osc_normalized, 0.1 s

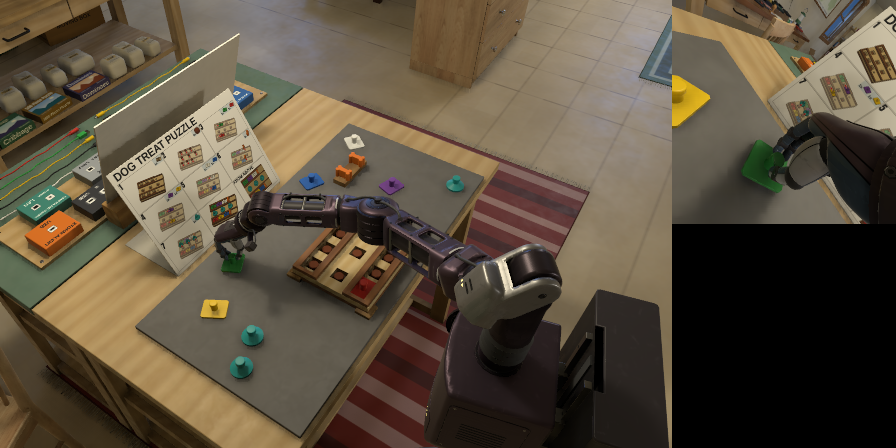R 646 -301 46, 0 0 -100, 100 8 0, 13, tips 12 24 105, 20 50 106, 5 50 105, -8 34 55, -18 33 50. Base. Camera 115 467 1120, 22 -65 -73, -95 -32 0

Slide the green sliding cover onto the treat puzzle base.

[-0.057, -0.059, 0.090, 0.000, 0.000, -0.034, 1.00, 0.004, 0.016, -0.014, -0.003, -0.009, -0.009, 0.000, -0.007, -0.010, 0.000, 0.000, 0.000, 0.000, 0.000, 0.000, 0.000, 0.000, 0.000]
